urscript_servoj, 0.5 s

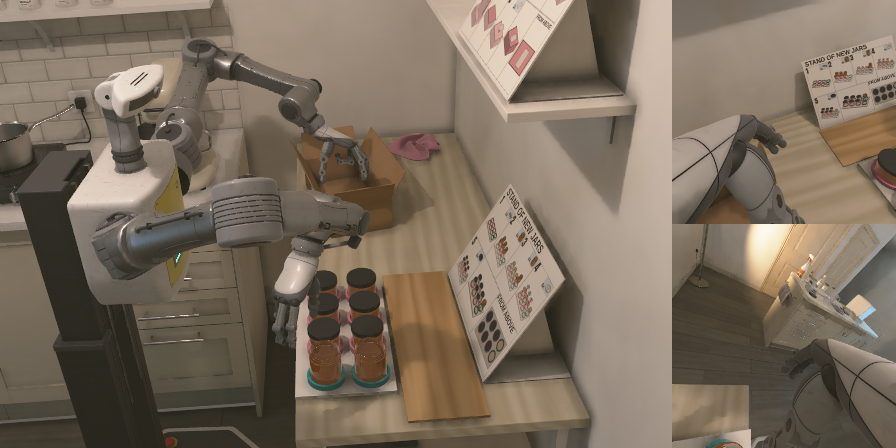R joints 114 62 -116 118 -68 96 5, 416 -256 208, 0 0 -100, -50 -87 0, 85, tips 10 0 134, 26 102 136, 7 102 136, -11 44 71. L joints 98 110 -104 121 -88 36 -135, 500 361 228, 4 -34 -94, -99 -13 0, 94, tips 10 4 133, 26 -106 136, 7 -106 135, -11 -44 71. Torso joints 718. Base. Camera 539 -1391 1101, -3 86 -50, 100 1 -5
servoj([1.9898, 1.0744, -2.0161, 2.0601, -1.1836, 1.6743, 0.0794]) # right
rq_move(45) # right
set_thumb([0.010, 0.000, 0.134]) # right
set_index([0.026, 0.102, 0.136]) # right
set_middle([0.007, 0.102, 0.136]) # right
set_ring([-0.011, 0.044, 0.071]) # right
servoj([1.7047, 1.9201, -1.8218, 2.1093, -1.5321, 0.6229, -2.3486]) # left
rq_move(25) # left
set_thumb([0.010, 0.004, 0.133]) # left
set_index([0.026, -0.106, 0.136]) # left
set_middle([0.007, -0.106, 0.135]) # left
set_ring([-0.011, -0.044, 0.071]) # left
set_torso([0.718])
set_base([0.000, 0.000, 0.0000])

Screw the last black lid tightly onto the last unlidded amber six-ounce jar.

servoj([2.0158, 1.1975, -2.0440, 2.1020, -1.2305, 1.7165, 0.0132]) # right
rq_move(44) # right
set_ring([-0.011, 0.044, 0.072]) # right
servoj([1.7054, 1.9194, -1.8212, 2.1080, -1.5320, 0.6247, -2.3486]) # left
set_middle([0.007, -0.106, 0.136]) # left
set_base([0.000, 0.000, -0.0001])
